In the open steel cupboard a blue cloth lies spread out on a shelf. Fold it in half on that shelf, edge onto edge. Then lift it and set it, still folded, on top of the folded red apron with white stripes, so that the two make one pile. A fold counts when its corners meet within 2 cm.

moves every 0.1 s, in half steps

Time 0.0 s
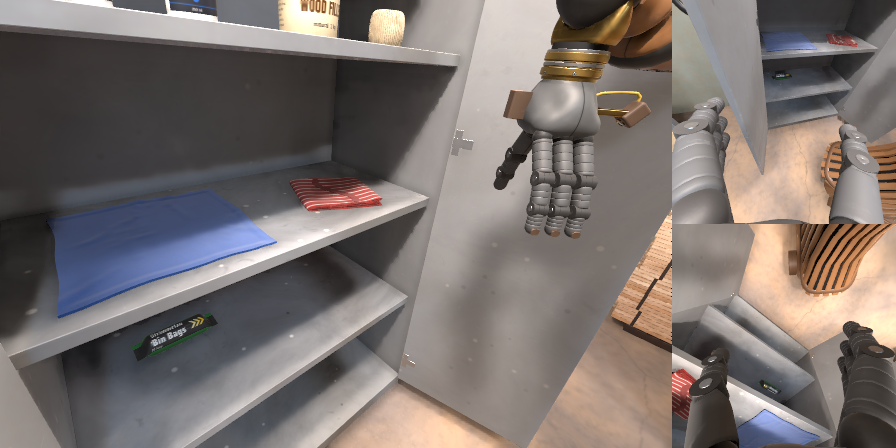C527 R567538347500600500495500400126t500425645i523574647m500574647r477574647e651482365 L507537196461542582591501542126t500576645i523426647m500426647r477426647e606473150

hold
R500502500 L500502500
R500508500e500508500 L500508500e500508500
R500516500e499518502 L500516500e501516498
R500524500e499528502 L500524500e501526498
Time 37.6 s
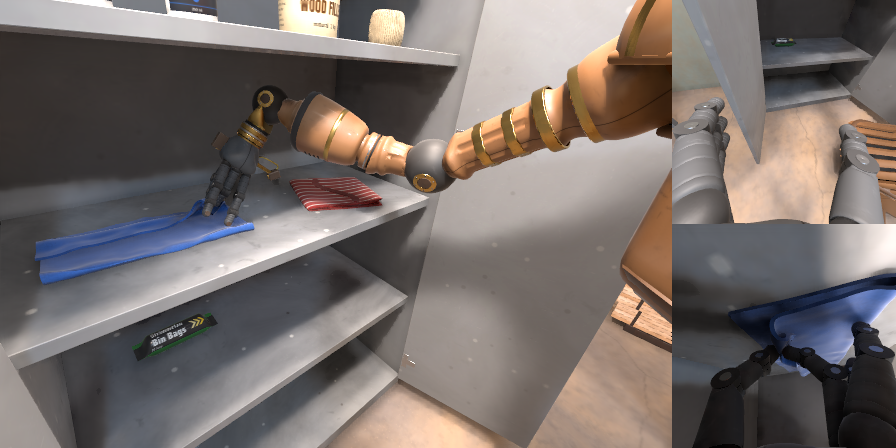C527 R440570400450581468549496413002t500486644i523581644m500506643r477583643e548542390 L507609196461542582591501542126t500576645i523426647m500426647r477426647e606545150

R510498503504498495500
R519496508505494494500
R520494510505494494500
R519496506502494493500r500505497
R512498499502494493500t500510496i500505497m500492497
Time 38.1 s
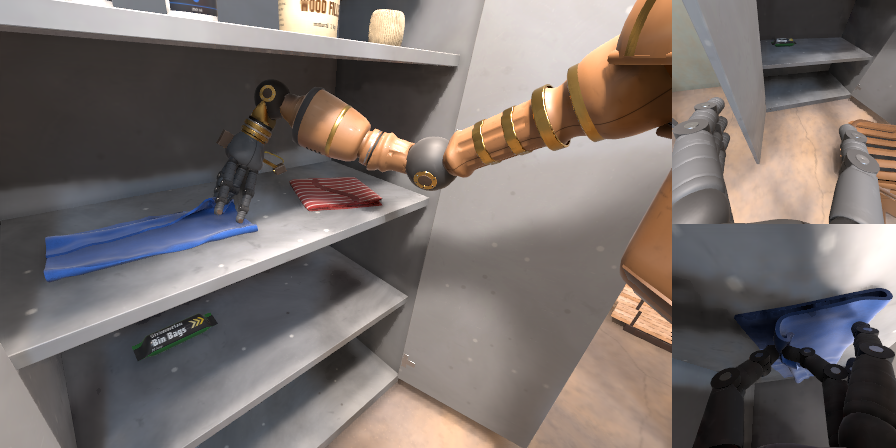C527 R444570402456584469553496415002t500486644i523581644m500506643r477584643e548541391 L507609196461542582591501542126t500576645i523426647m500426647r477426647e606545150

R505498496504494495500t500501499i500511493m500503502r500511493
R501498492504494495500t500487501i500519487m500519504r500514490
R499498488502494496500t500495500i500516488m500512503
R499500488t500487500i500511492m500517502
R497500490502498499500t500496500m500505501r500504496
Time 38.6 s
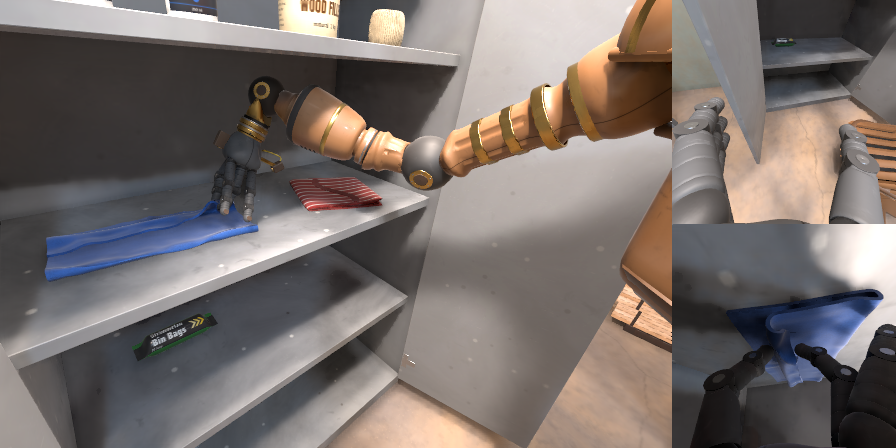C527 R444570399461587469557496418028t500477645i523600631m500522646r477598633e546540390 L507609196461542582591501542126t500576645i523426647m500426647r477426647e606545150

R497500490503496498500t500489500i500503497m500510500r500504496
R497498490t500484500m500515500
Rt500477500m500522500r500505496
R500498497t500480500m500520500
Rr500503498
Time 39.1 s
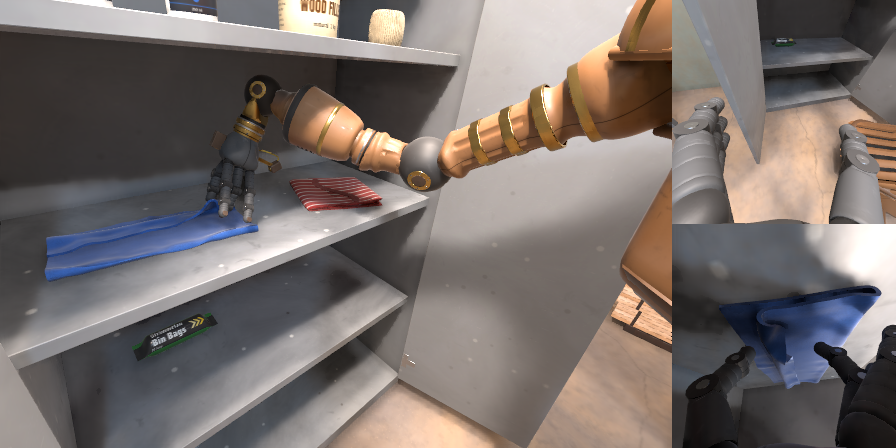C527 R444570397462587469558497419073t500455645i523603629m500545647r477600631e544540388 L507609196461542582591501542126t500576645i523426647m500426647r477426647e606545150

Rr500503497
hold
R500502500500500497500t500495500m500503500
R500510497506494491500t500496500m500503500
R501516494512490486500t500496500m500503500
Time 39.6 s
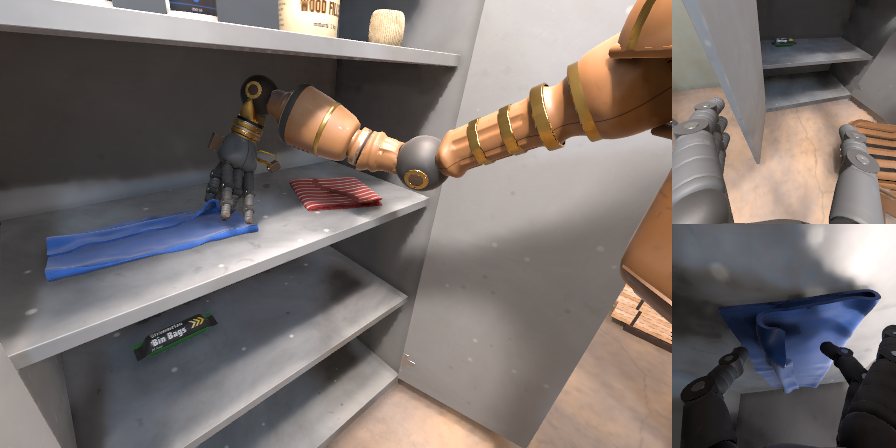C527 R444571397467590471560496420085t500448645i523603629m500551647r477603629e543540387 L507609196461542582591501542126t500576645i523426647m500426647r477426647e606545150

R502518493510492487500
R501516494508496491500
R500516497504498495500
R500512500t500497500m500503500
R502506499
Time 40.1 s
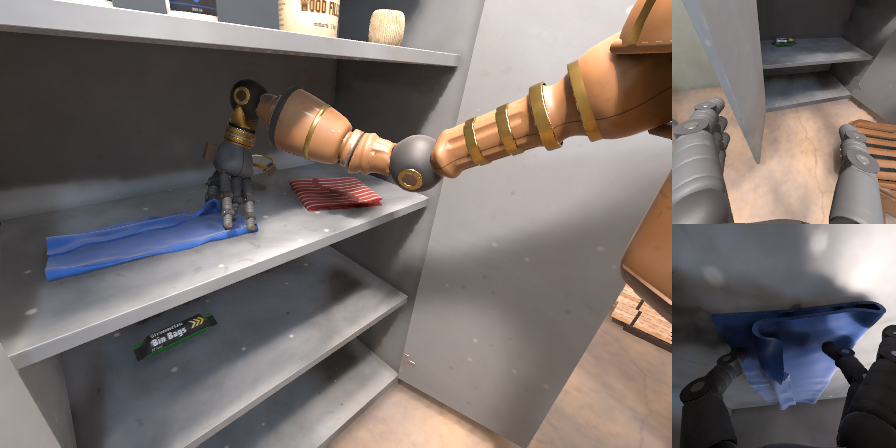C527 R444575396473593474562496422088t500446645i523603629m500552647r477603629e539539383 L507609196461542582591501542126t500576645i523426647m500426647r477426647e606545150

R503506498t500496500m500504500
R503506498t500495500m500505500
R505504496t500495499m500506499
R505504496t500493499m500508499
R505504496t500493499m500507499
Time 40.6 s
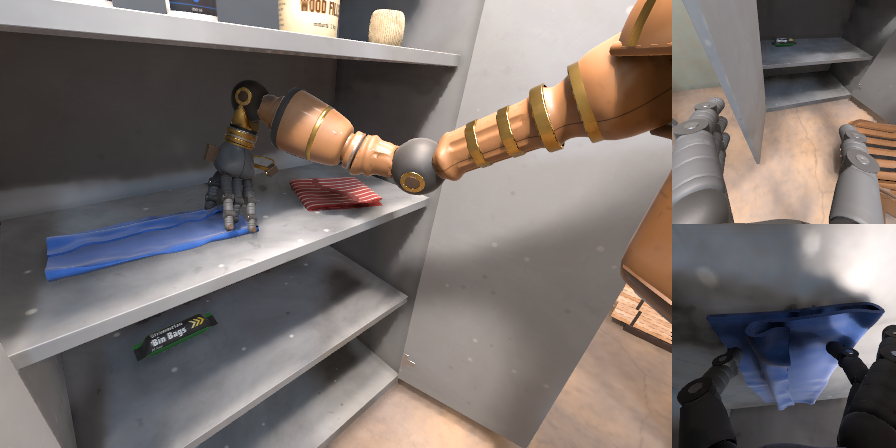C527 R445575395473593474562497422100t500441645i523603629m500558646r477603629e540540383 L507609196461541582591501542126t500576645i523426647m500426647r477426647e606545150

R505504496t500492499m500508499
R503504498t500493499m500507499
Rt500494499
Rm500503500
hold
hold
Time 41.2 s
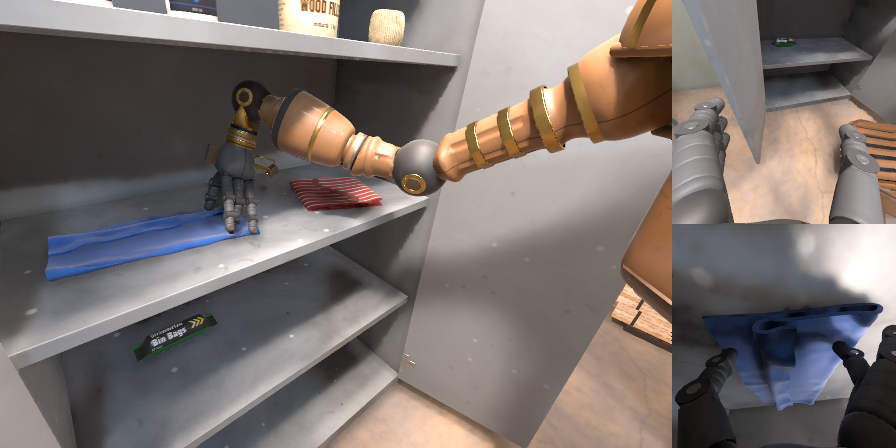C527 R445575395473593474562497422111t500436644i523603629m500564646r477603629e541541383 L507609196461541582591501542126t500576645i523426647m500426647r477426647e606545150

R500480500497506502500t500501501m500497501
R496458495493510508500t500509502i500497502m500487502r500497502
R477460482494512509500t500518502i500494505m500474502r500494505
R456478468494512509500t500521502i500494505m500470501r500494505
R437490457495512506500t500497500i500503498m500507499r500503498
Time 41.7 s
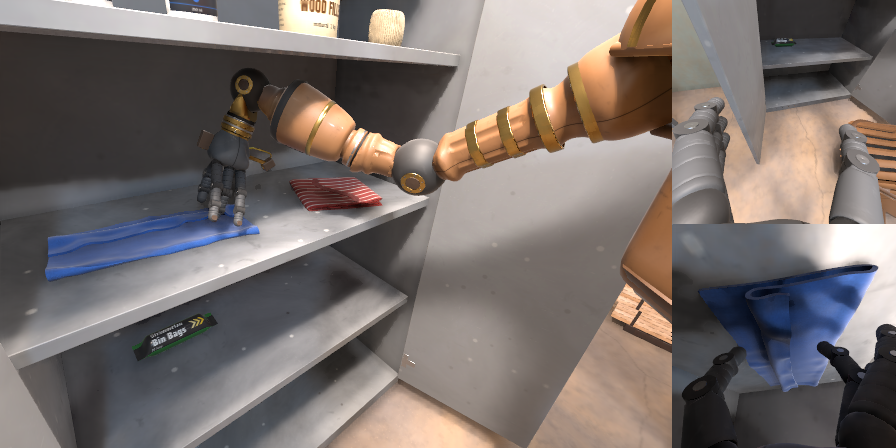C527 R440568391465590473556497417076t500448646i523598633m500542648r477598633e539540382 L507609196461542582591501542126t500576645i523426647m500426647r477426647e606545150

R432498453496512505500t500492499m500516498
R430500450498512504500t500490498
R431498452500514503500t500497498
R430498450499514506500
R430500450499512506500t500501500m500499500
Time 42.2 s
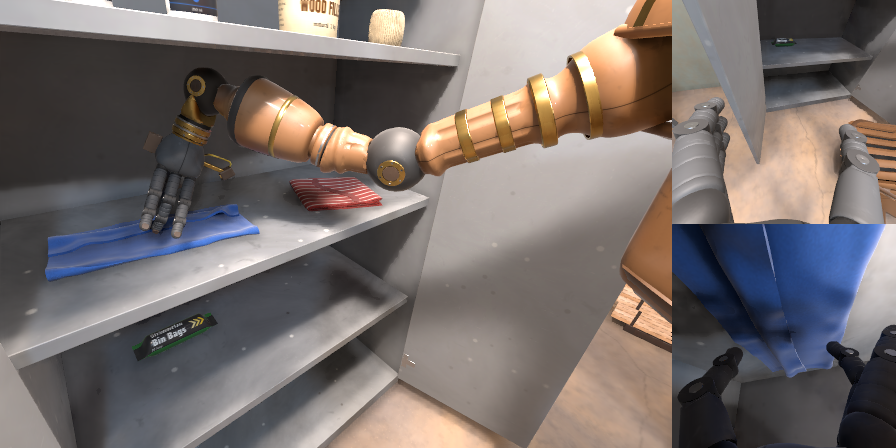C527 R421568378459588476546497411099t500441645i523603629m500558646r477603629e526533369 L507609196461542582591501542126t500576645i523426647m500426647r477426647e606545150

R431500452499512506500m500499500
R432498453499514506500
R444506459499514506500m500499500
R460516470498512507500
R479526486498512507500
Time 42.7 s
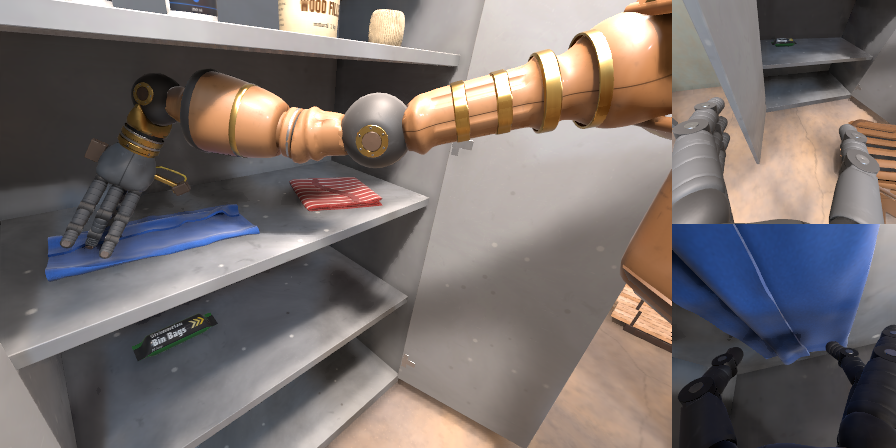C527 R405570366452585479535497406097t500442645i523603629m500557646r477603629e516521359 L507609196461542582591501542126t500576645i523426647m500426647r477426647e606545150

R493530498499512506500
R501528502498510504500
R503518500496510505500t500499500m500501500
R504510499498504504500
R504506499498496501500t500497500m500503500
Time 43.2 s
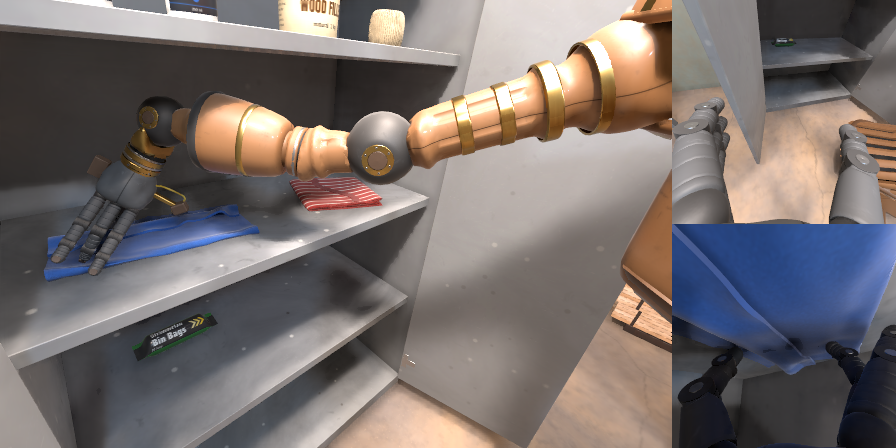C527 R404575366447583482527497404098t500441645i523603629m500557646r477603629e519528358 L507609196461542582591501542126t500576645i523426647m500426647r477426647e606545150

R504506499499492498500t500497500m500504500
R506506498499492498500t500496500m500505500
R506506498500492500500t500495500m500505500
R507504500499492498500t500495500m500506500
R507504500499492498500t500494499m500506499
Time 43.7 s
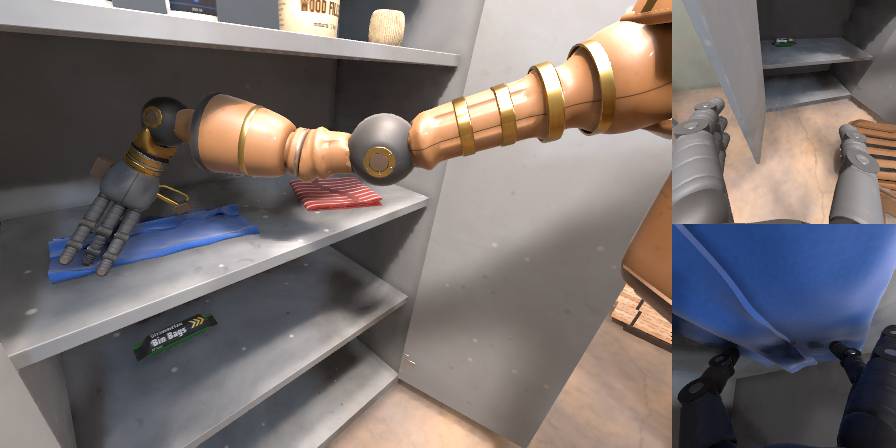C527 R405575365448583479534497406108t500437645i523603629m500562647r477603629e519528359 L507609196461541582591501542126t500576645i523426647m500426647r477426647e606545150

R506506498499492498500m500505499
Rt500496499
R503504500m500503500
Rm500502500
Rm500501500
R501500502t500503500m500497500
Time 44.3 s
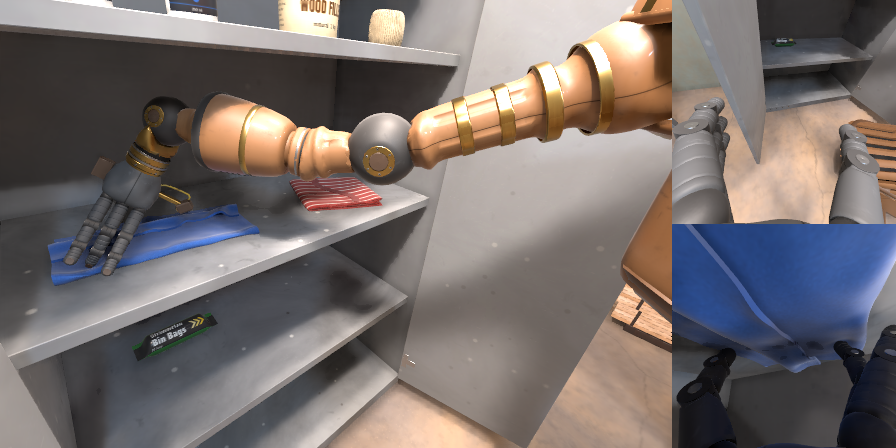C527 R406575365449583477537497407115t500433644i523603629m500566646r477603629e519528359 L507609196461541582591501542126t500576645i523426647m500426647r477426647e606545150

R502482499502500496500t500504501m500495500
R503464498502502493500t500505502m500493502
R504464489502502493500t500518503i500497502m500473503r500497502
R508478484505500494500t500524502i500494505m500465501r500494505
R512492479505500494500t500498499i500501499m500504498r500501499
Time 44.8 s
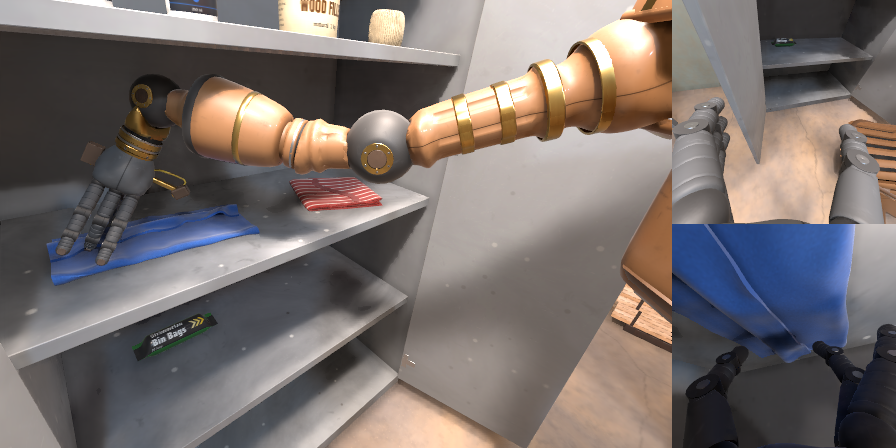C527 R407569362453586480536498407069t500451647i523599632m500537649r477599632e518527357 L507609196461542582591501542126t500576645i523426647m500426647r477426647e606545150

R512498476504502495500t500498498m500509497
R512500476502502496500t500499498m500504498
R512500476502500496500t500508499m500492499
R512502479503500498500t500513499m500489499
R510506480504500499500t500513500m500488500
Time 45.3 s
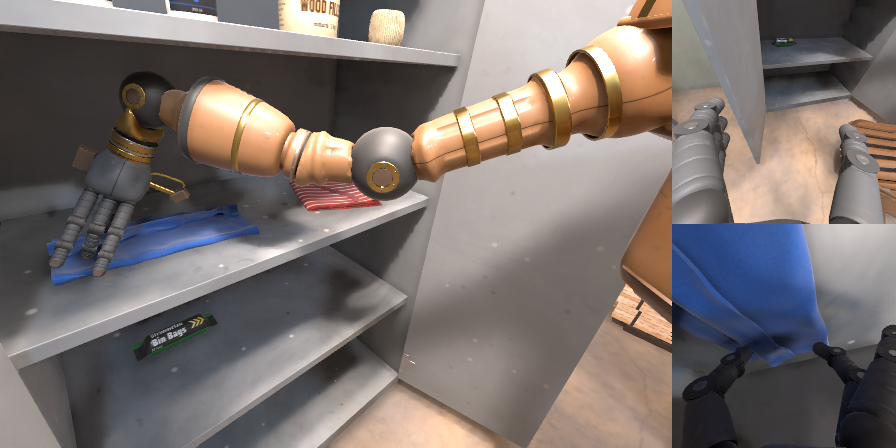C527 R410569356456588483535500406069t500454645i523603629m500540647r477603629e520532354 L507609196461542582591501542126t500576645i523426647m500426647r477426647e606545150

R506518488504502499500t500509500m500488500
R502524496506502501500m500488500
R500522500507500502500t500507500m500488500
R500518500508500504500t500511500m500495500
R499510506506500505500t500512500
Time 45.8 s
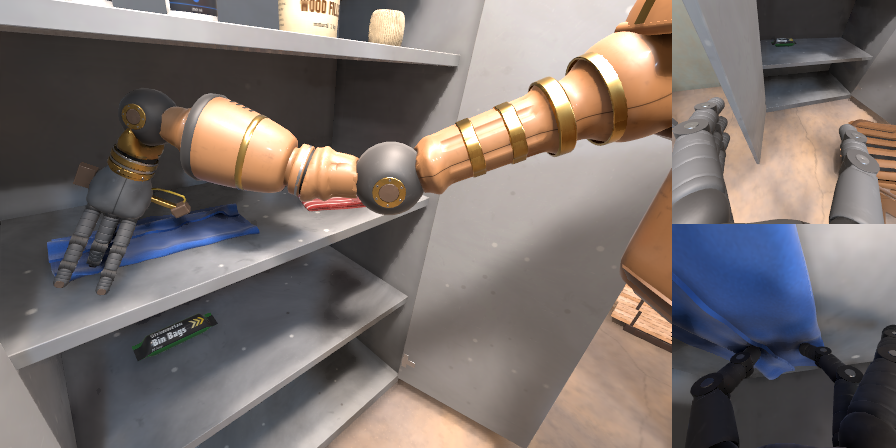C527 R411574355454588489534506406043t500465646i523603629m500526647r477603629e522536351 L507609196461542582591501542126t500576645i523426647m500426647r477426647e606545150

R497502512504498505500t500503499m500495499
R495504516501498504500m500497499
R493502518500498503500m500502500
R494502519498498504500t500491500m500516501
R494502519496498505500t500499500m500509500
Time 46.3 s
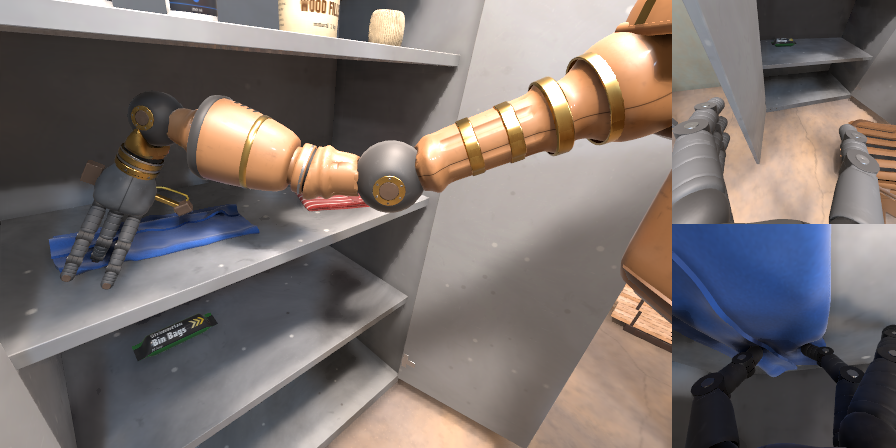C527 R409574360450586488536508407048t500464645i523603629m500530647r477603629e522536353 L507609196461541582591501542126t500576645i523426647m500426647r477426647e606545150

R495502516495498504500t500491500m500516500
R495502516497500502500t500496500m500510500
R493502518497500502500t500486500m500517500
R493500518498498504500t500491500m500510500
R493500518498498504500t500483499m500517499
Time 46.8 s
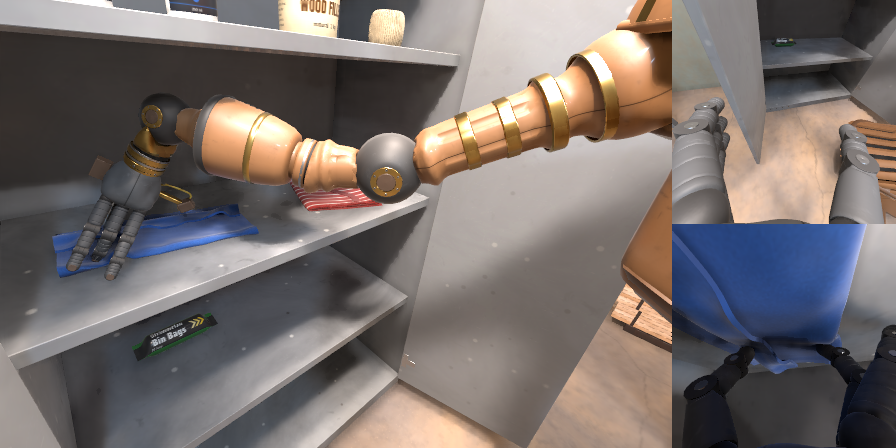C527 R408574364448584485536506407072t500456645i523603629m500546646r477603629e522534357 L507609196461541582591501542126t500576645i523426647m500426647r477426647e606545150

R495502516498500504500t500488499m500511499
R495500516498500504500t500484499m500517498
R495496516498500504500t500485500m500523497
R493480518498498501500t500482500m500528495
R496464518497496500500t500497502m500509499
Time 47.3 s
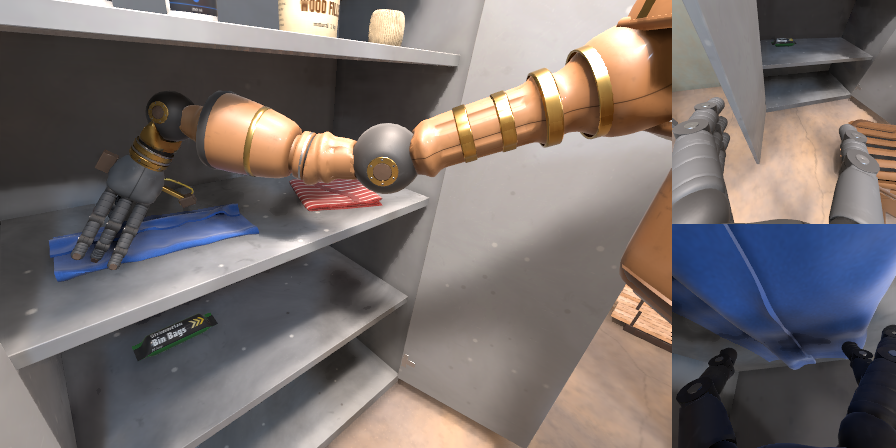C527 R406572369446582482537505407126t500432645i523603629m500578643r477603629e521531360 L507609196461542582591501542126t500576645i523426647m500426647r477426647e606545150

R509454518497494500500t500498500m500498501
R524458519497494500500t500509500m500489504
R541470521497496500500m500483503
R555484523497496500500t500508501i500498502m500483505r500498502
R566496525498496497500t500498500i500499500m500496501r500499500
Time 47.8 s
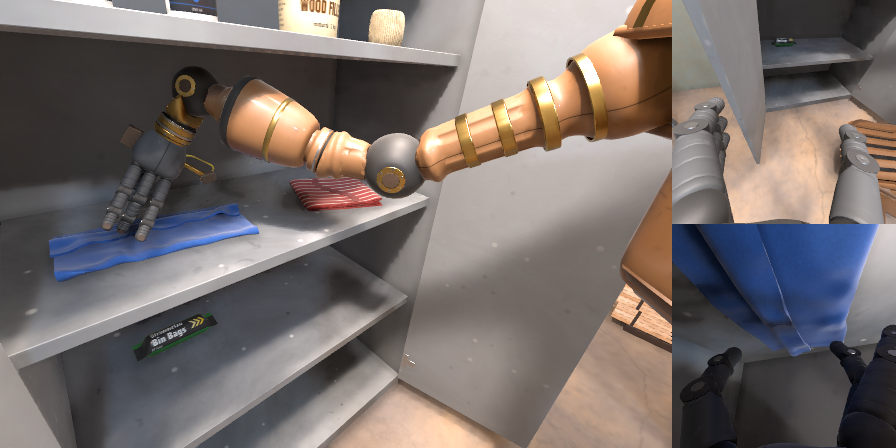C527 R416564374447582478541502409102t500441645i523602629m500560648r477602629e526536366 L507609196461542582591501542126t500576645i523426647m500426647r477426647e606545150

R572502526499496496500t500505500m500494500
R574504525499494496500t500506499i500500499m500492498r500500499
R574504525499494496500t500508499m500491499
R574504525499496496500t500507500m500490500
R574504525499496496500t500507500m500488500
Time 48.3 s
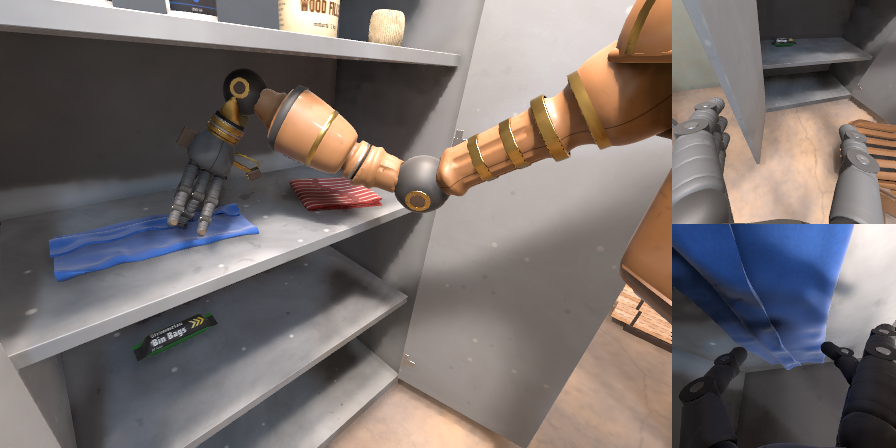C527 R436565381451584476545501411084t500447645i523598633m500549647r477598633e541546378 L507609196461542582591501542126t500576645i523426647m500426647r477426647e606545150

R575506526499496496500t500506500m500488500
R568504524499496496500t500507500m500488500
R542502513t500507500m500488500
R514500505t500508500m500488500
Rt500508500m500495500
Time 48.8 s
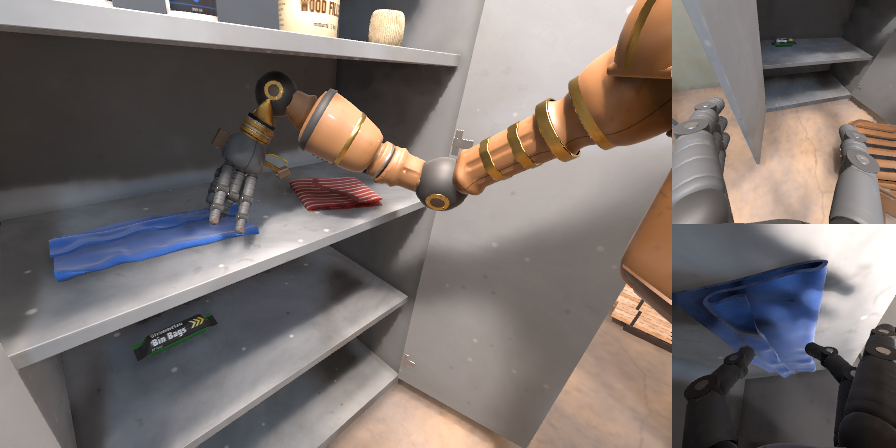C527 R448566385453585475547500412057t500457645i523598633m500531647r477598633e553549387 L507609196461542582591501542126t500576645i523426647m500426647r477426647e606545150

Rt500510500m500495500
Rt500511500
Rt500505499i500504496m500491498r500504496
Rt500513497i500502498m500478493r500502498
Rt500503500i500505496m500501500r500505496
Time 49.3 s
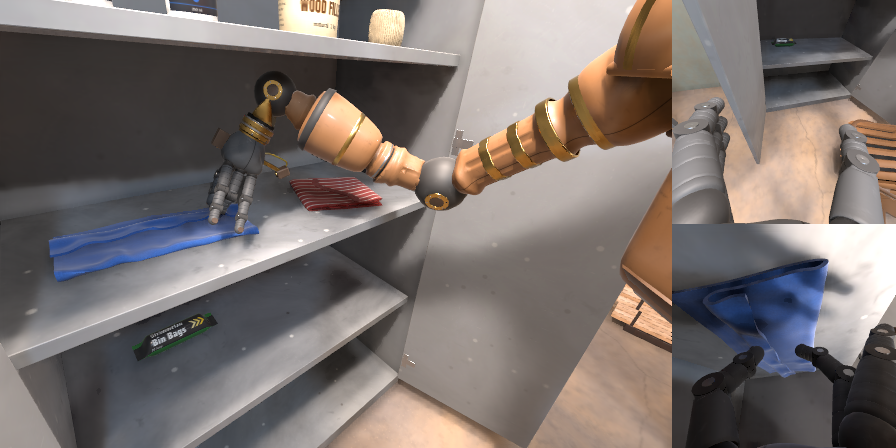C527 R447566385454585475547500412029t500470644i523597634m500516643r477597634e553549387 L507609196461542582591501542126t500576645i523426647m500426647r477426647e606545150

R510506503503498498500t500510501m500500502
R527520510507490490500t500505500i500504496m500496501r500504496
R532528513509484486500t500513496i500499500m500479492r500499500
R522532509512484486500t500504500i500502498m500499501r500502498
R511530504513484488500t500503501
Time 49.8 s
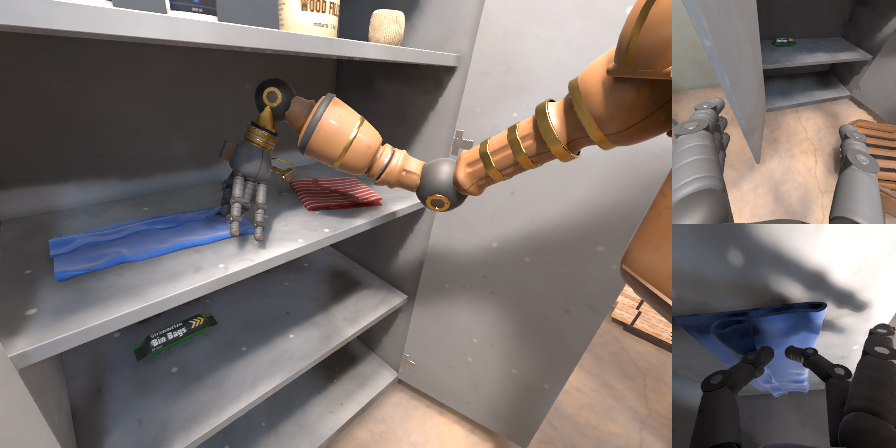C527 R453572387465591478556501417015t500479643i523597634m500511644r477597634e553549387 L507609196461542582591501542126t500576645i523426647m500426647r477426647e606545150

R504522499514482489500
R498512501514486492500
R495504506t500498500m500504500
R493502510503500500500t500494500i500504496m500508500r500504496
R490500513t500487500m500514500
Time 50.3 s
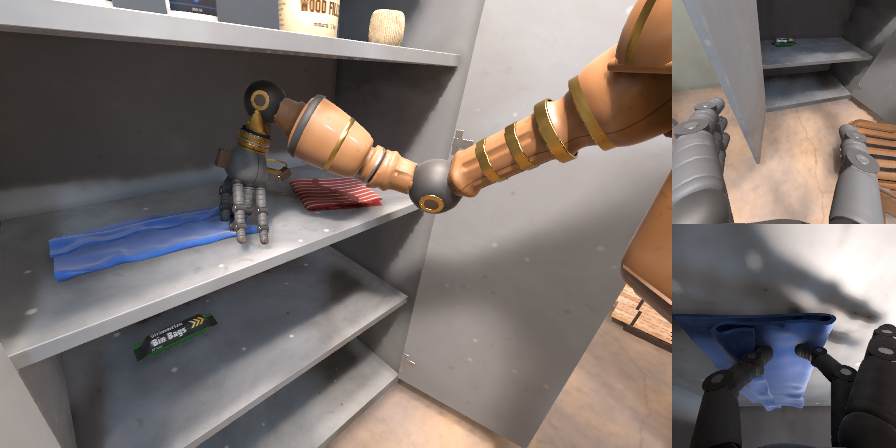C527 R452574389470594482563505422028t500477644i523599632m500522646r477599632e549549384 L507609196461542582591501542126t500576645i523426647m500426647r477426647e606545150

R488500514t500493500i500503497m500508500r500503497
R490502513498500501500t500485500i500502498m500514500r500502498
R491500512t500493500m500509500
R491500514498502501500t500484500m500517500
R490500513t500493500m500511500
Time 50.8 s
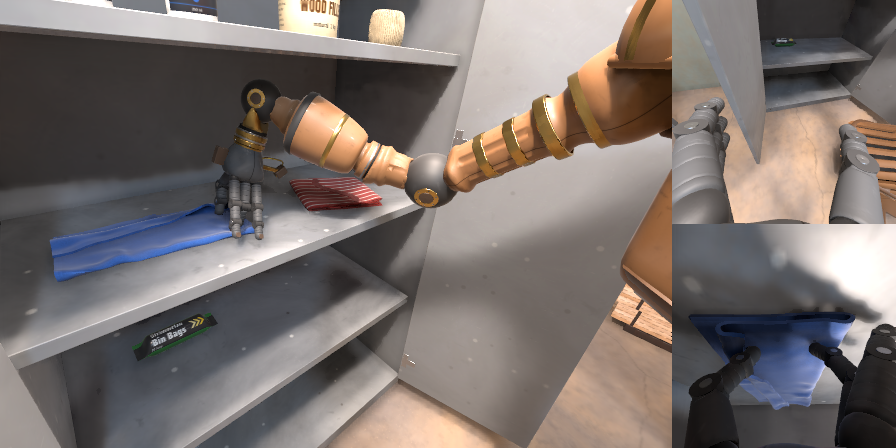C527 R449574392469593481562504422061t500461645i523598633m500539646r477598633e547546384 L507609196461542582591501542126t500576645i523426647m500426647r477426647e606545150

R490500513t500488500i500503498m500518499r500503498
R491500512498500501500t500494500m500512499
R491500512t500487500i500504496m500519499r500504496
R490500513t500493500m500511499
R490500513t500487500m500516498
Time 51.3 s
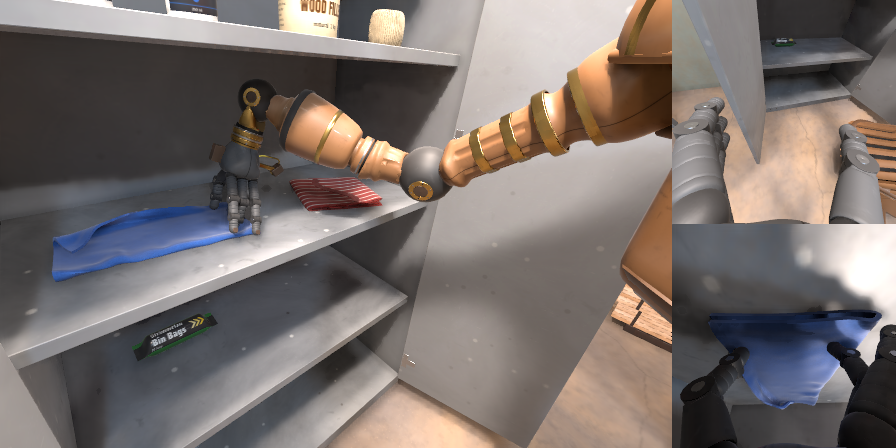C527 R447574396469593480562504422093t500449645i523602630m500559645r477602630e544544384 L507609196461542582591501542126t500576645i523426647m500426647r477426647e606545150

R493500510498500501500t500481500m500521497
R496500505t500484500m500519498
Rm500513498
Rm500504500
Rm500499501
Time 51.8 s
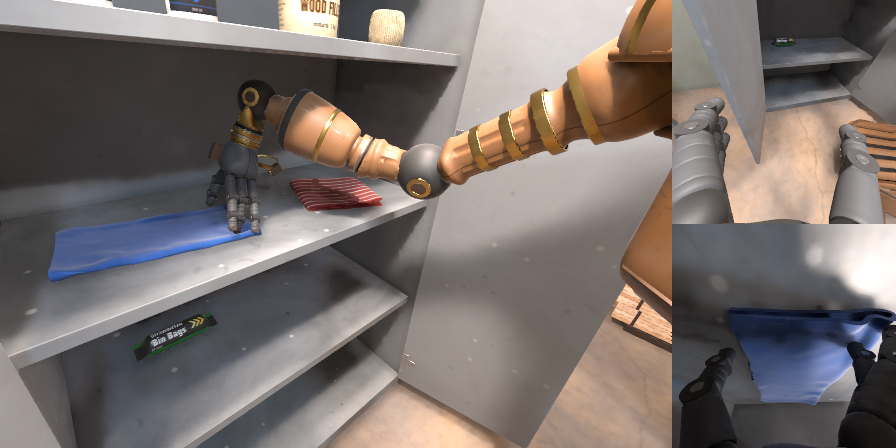C527 R446574397469593479562503422126t500432645i523602629m500580643r477602629e543543385 L507609196461542582591501542126t500576645i523426647m500426647r477426647e606545150

Rm500495502
R500496500500508500500t500499500m500490503
R502492499498522501500t500501500m500489503
R502488499497532502500m500490502
R502484499495536504500t500503501i500500501m500492503r500500501
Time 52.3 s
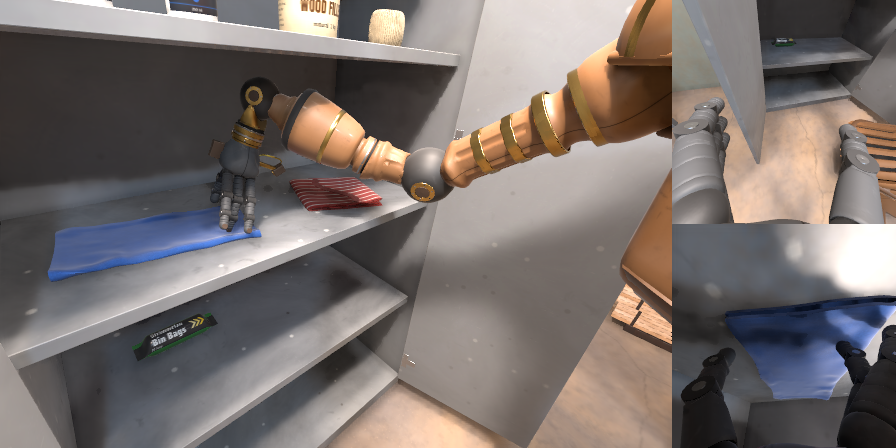C527 R446572397464592484547503412117t500433645i523602629m500567646r477602629e545544385 L507609196461542582591501542126t500576645i523426647m500426647r477426647e606545150

R502484499495536504500t500512503i500497503m500479504r500497503
R503486500495536504500t500501501i500500501m500497501r500500501
R502486499495536504500t500508502i500497503m500485501r500497503
R503488498497536502500t500496498i500501499m500507497r500501499
R503490498497536502500t500500498m500504497
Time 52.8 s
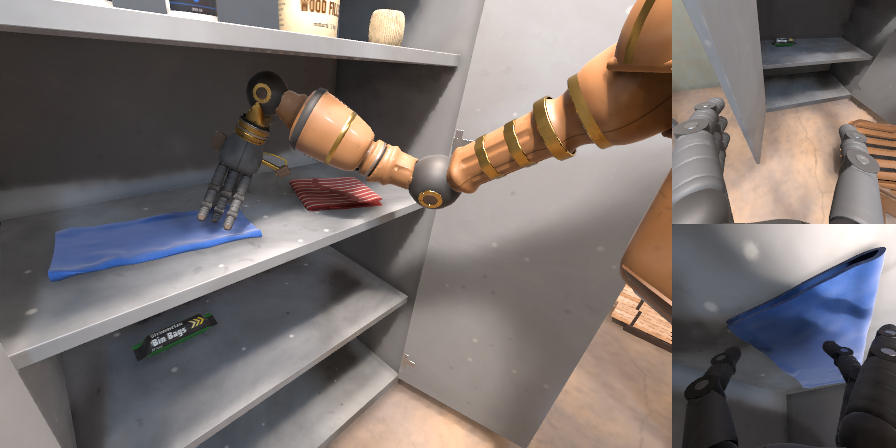C527 R446569396458590494514500401101t500437647i523601631m500556648r477600631e549547385 L507609196461542582591501542126t500576645i523426647m500426647r477426647e606545150

R505494496496536501500t500502499i500501499m500498499
R506496495496536501500t500514501i500499501m500479500r500499501
R506498495496536501500t500504500i500502498m500496500r500502498
R506498495494536502500t500514500i500500499m500485500r500499500
R506498495497536502500t500499499i500503497m500509499r500503497
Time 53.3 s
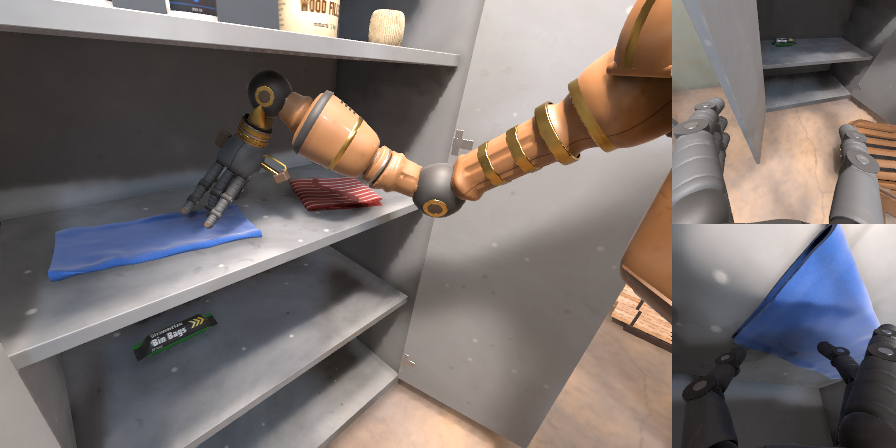C527 R448568396456590505479495402080t500447646i523598633m500545648r477598633e551551383 L507609196461542582591501542126t500576645i523426647m500426647r477426647e606545150

R506498495496536501500t500500499m500505499
R505498494496536501500t500498499i500504496r500506494
R506498495496536498500i500504496m500500499r500504496
R506498495496536498500t500507500i500503497m500490500r500502498
R506498495496536498500t500505500i500504496m500498500r500503497
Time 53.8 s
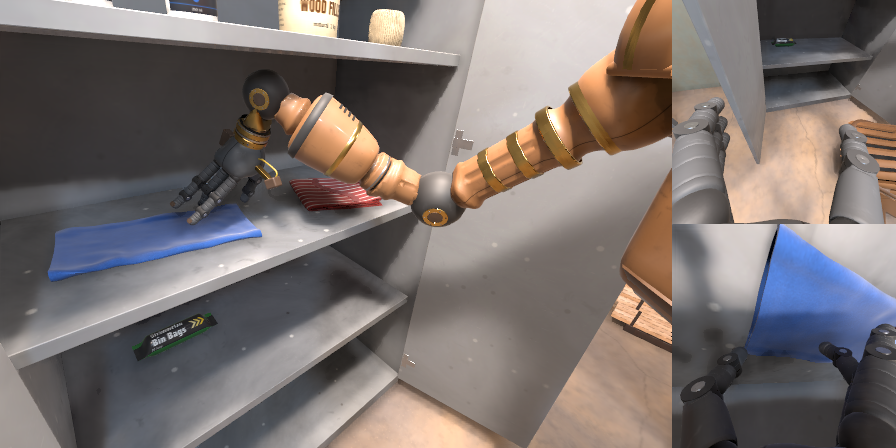C527 R450568394460590516448492415081t500448645i523598633m500547647r477598633e550553378 L507609196461542582591501542126t500576645i523426647m500426647r477426647e606545150

R506498495495536496500t500509500i500504497m500490500r500503497
R505498496495536496500t500518499i500501499m500476497r500501499
R506500495495536496500t500501500i500504496m500498500r500504496
R505500496496530498500t500499499m500506500
hold
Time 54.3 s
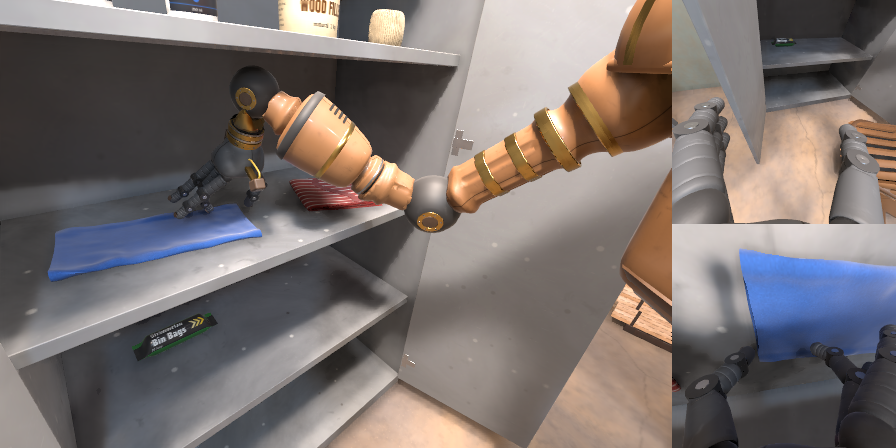C527 R451568393468592522424490435068t500455645i523602630m500541647r477597634e546553373 L507609196461542582591501542126t500576645i523426647m500426647r477426647e606545150

R502500499500504500500
Rt500499500
hold
R501504502
R504516502500502500500
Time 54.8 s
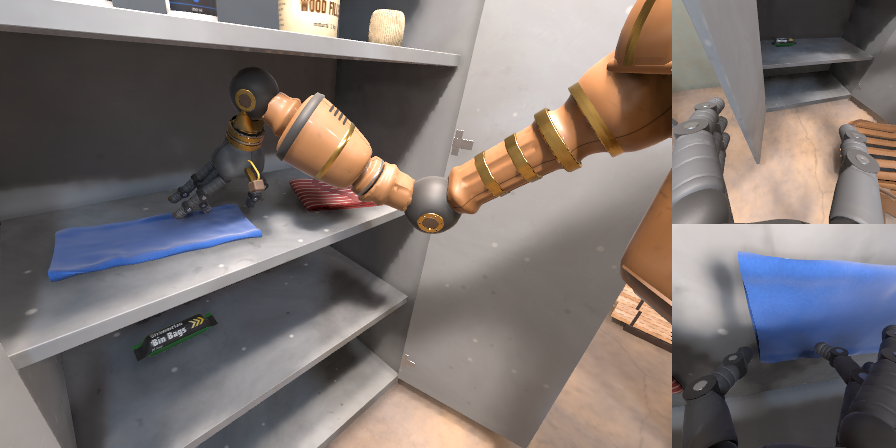C527 R451569394468592523424490436072t500454645i523602629m500544646r477597634e546554373 L507609196461542582591501542126t500576645i523426647m500426647r477426647e606545150

R505526504500504500500
R504526502500504500500
R502522499500504500500
R502518499500504500500
R500514500500504500500
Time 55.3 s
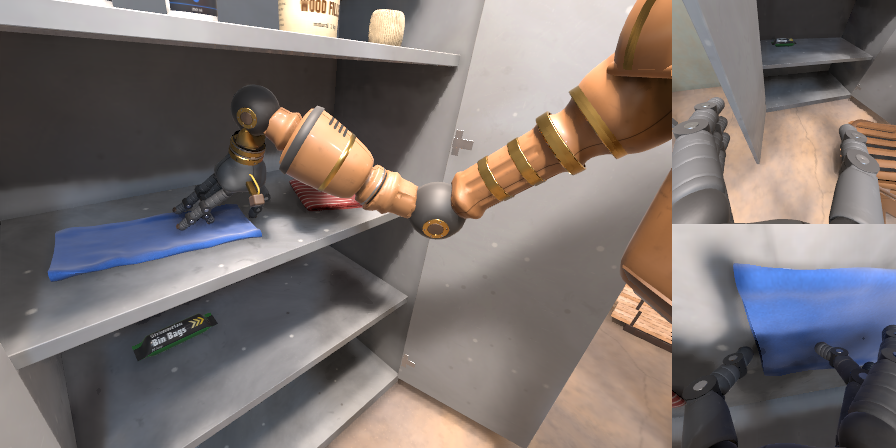C527 R452575394469592524421490439072t500454645i523602629m500544646r477597634e548556372 L507609196461541582591501542126t500576645i523426647m500426647r477426647e606545150

hold
hold
hold
R495508496497500502500t500501500m500499500
R492508493495498504500t500509500i500498502m500487499r500504497
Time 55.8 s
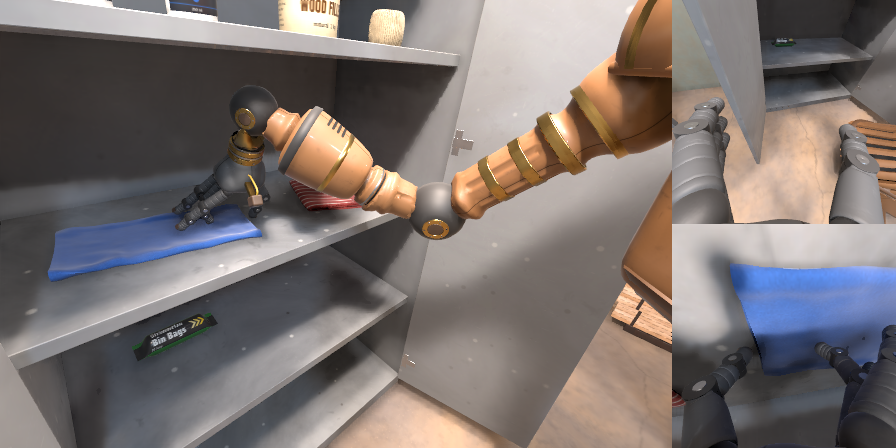C527 R452575394470592525421490440073t500453645i523602629m500543646r477598634e547556371 L507609196461541582591501542126t500576645i523426647m500426647r477426647e606545150

R490508493496498505500t500521498i500496504m500470495r500501499
R488510491495498506500t500528496i500494505m500465491r500497502
R488510491494498505500t500538490i500494505m500458482r500494505
R490508493495498504500t500538486i500494505m500462479r500494505 L500500500
R488504494496498505500t500530488i500494505m500474486r500493505
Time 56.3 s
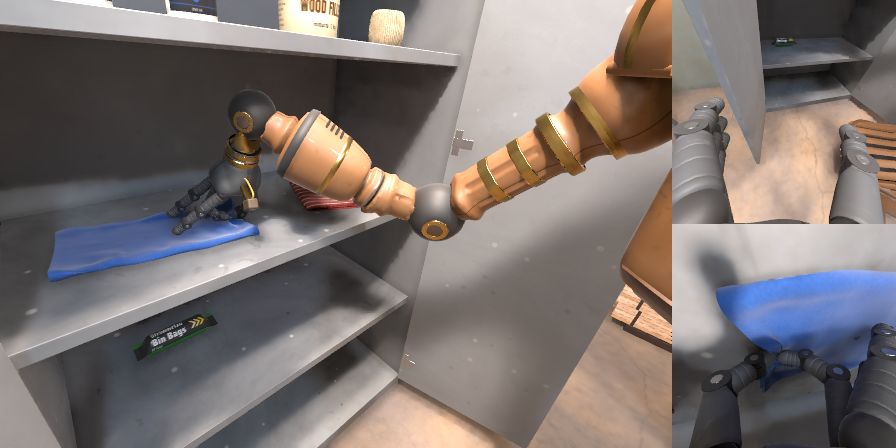C527 R449576392466592522422486439000t500484640i523595635m500501635r477594637e547556370 L507609196461542582591501542126t500576645i523426647m500426647r477426647e606545150

R490500493496498505500t500520493i500493505m500484495r500494504
R491500494496498505500t500515496i500493505m500490499r500495504
R490502493496498505500t500516494m500487496r500495503
R490506493498498504500t500523489i500497502m500480490r500497502
R490506493497498502500t500528486i500499500m500475485r500501499
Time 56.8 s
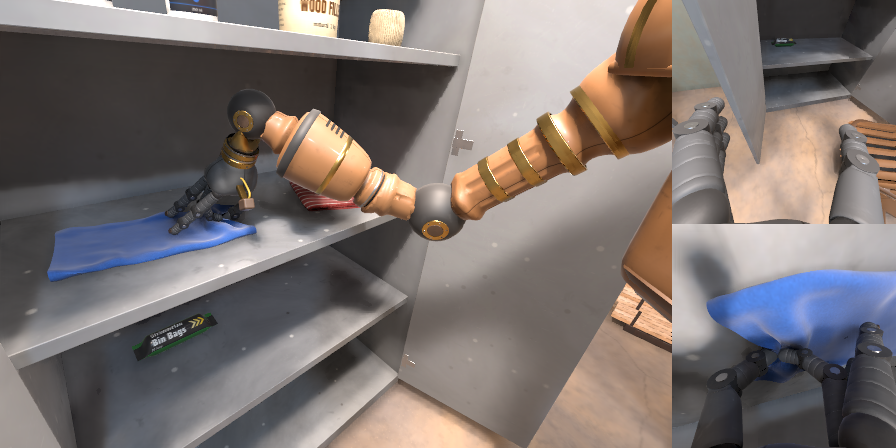C527 R447575390462591519424481438000t500484643i523588641m500501638r477584643e547556370 L507609196461541582591501542126t500576645i523426647m500426647r477426647e606545150

R490508493497498502500t500531483m500471481
R490508493497498502500t500531482i500500499m500470480
R494508495497498502500i500496502m500469479
R496506498500500503500i500494503
R499494498511504502500i500493503
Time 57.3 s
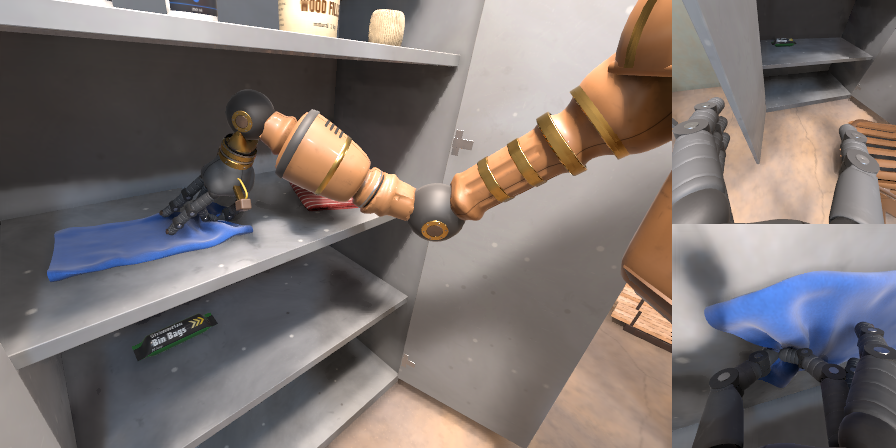C527 R445575389460590519425479438000t500486644i523583643m500502639r477584643e547556370 L507609196461541582591501542126t500576645i523426647m500426647r477426647e606545150

R502478499522510503500i500495502
R502462499528510507500t500531481i500496502m500469478
R504454499530510507500t500527485i500497502m500475484r500504498
R507450502532510509500t500525487m500476486
R508448504532508509500t500528484i500499500m500473482
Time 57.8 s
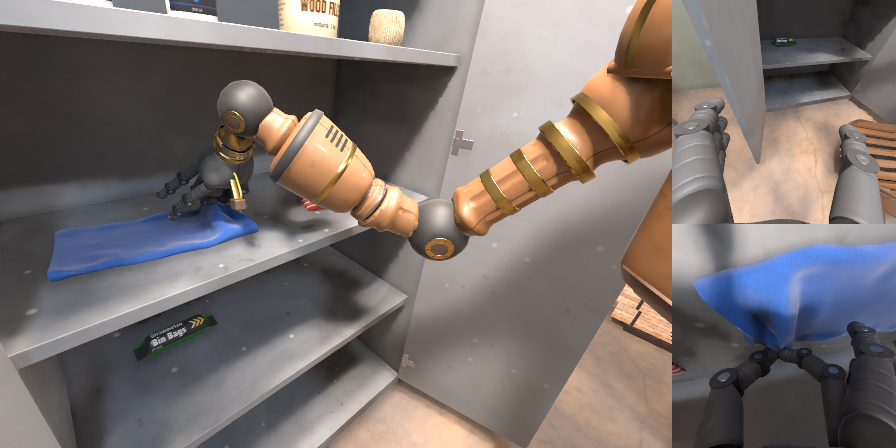C527 R446564390457579545420491441000t500486644i523577646m500501640r477587641e546559360 L507609196461542582591501542126t500576645i523426647m500426647r477426647e606545150

R509444506532506509500t500531481m500469478
R509440506533506510500
R512438506535506513500t500531481
R512442506534504512500
R505462504520502507500
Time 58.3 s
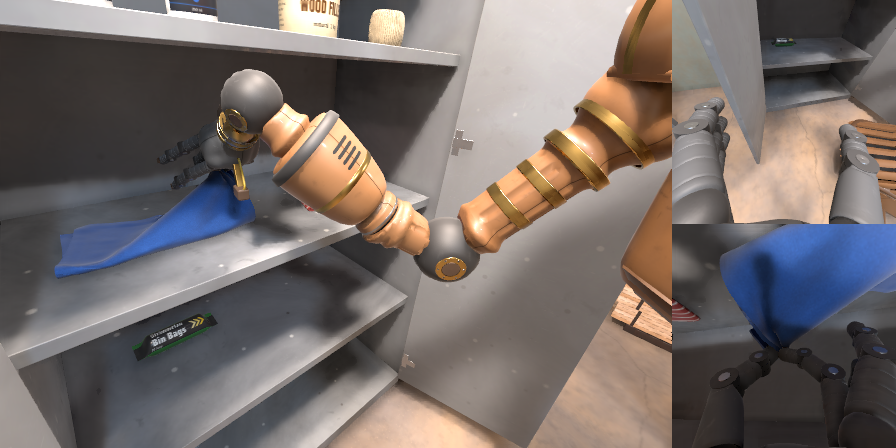C527 R448548392453557567418500443000t500486644i523577645m500501640r477588641e547562351 L507609196461542582591501542126t500576645i523426647m500426647r477426647e606545150

R501486502t500529483m500471480
R501498502503502500500t500524487i500497501m500478487r500498501
Rt500519491i500495502m500485493r500497502
Rt500515494i500497502m500490497
Ri500501500
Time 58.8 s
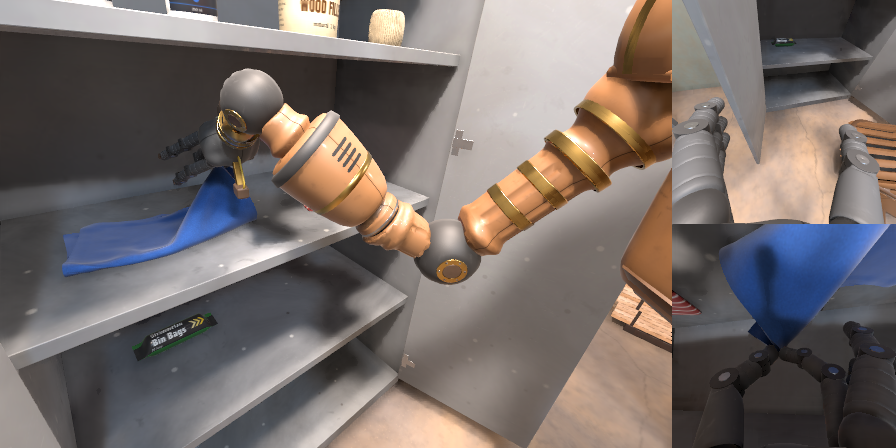C527 R448547392453556569418500443000t500485644i523574647m500502641r477586642e547562350 L507609196461542582591501542126t500576645i523426647m500426647r477426647e606545150

Rm500489496r500502499
R500500500t500516493i500502499
Ri500502499m500488495
Rt500517493
hold
R500500500r500502499
Rt500517492m500487494
hold
